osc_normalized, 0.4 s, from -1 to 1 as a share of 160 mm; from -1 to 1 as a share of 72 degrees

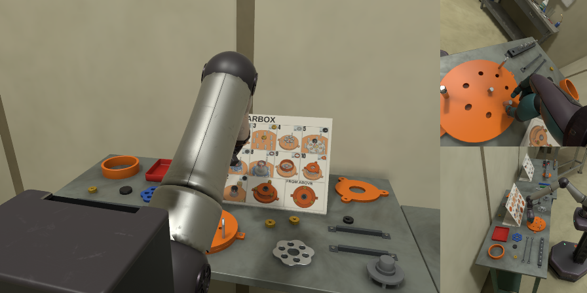R 576 134 59, 1 -4 -100, -38 92 -4, 11, tips 15 29 125, 15 65 126, 6 43 73, -10 40 65, -21 40 59. Base. Camera -259 -172 586, 89 26 -36, 28 -96 -1

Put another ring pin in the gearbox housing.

[-0.217, 0.350, 0.169, 0.013, 0.006, 0.098, 0.79, 0.000, 0.000, 0.000, 0.000, 0.000, 0.000, 0.000, 0.000, 0.000, 0.000, 0.000, 0.000, 0.000, 0.000, 0.000, 0.000, 0.000, 0.000]
